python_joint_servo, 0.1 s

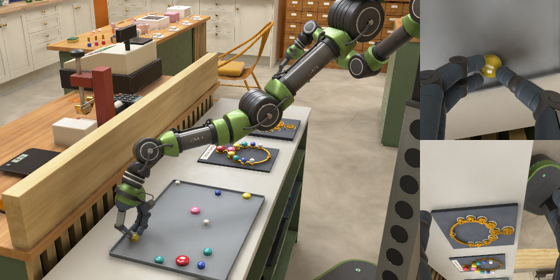R joints 9 39 72 35 -87 149, 699 -229 992, -14 22 -97, -84 -54 0, 126, tips 0 -75 146, 12 74 147, -12 74 147. L joints 72 45 39 -23 -50 -143, 261 888 853, 1 -1 -100, -18 98 -1, 11, tips 0 15 145, 12 -14 147, -12 -14 147. Torso joints 649. Base. Camera -712 1380 1608, 72 -57 -41, -62 -79 0
right.servo_j([0.163, 0.674, 1.263, 0.618, -1.516, 2.602])
right.gripper.move(0.126)
right.move_thumb(0.000, -0.075, 0.146)
right.move_index(0.012, 0.074, 0.147)
right.move_middle(-0.012, 0.074, 0.147)
left.servo_j([1.264, 0.783, 0.684, -0.393, -0.879, -2.488])
left.gripper.move(0.011)
left.move_thumb(0.000, 0.015, 0.145)
left.move_index(0.012, -0.014, 0.147)
left.move_middle(-0.012, -0.014, 0.147)
torso.move(0.649)
base.move(0.000, 0.000, 0.000)

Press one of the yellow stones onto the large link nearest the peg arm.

left.servo_j([1.264, 0.768, 0.744, -0.380, -0.919, -2.509])
left.gripper.move(0.020)
left.move_thumb(0.000, 0.017, 0.145)
left.move_index(0.012, -0.016, 0.147)
left.move_middle(-0.012, -0.016, 0.147)
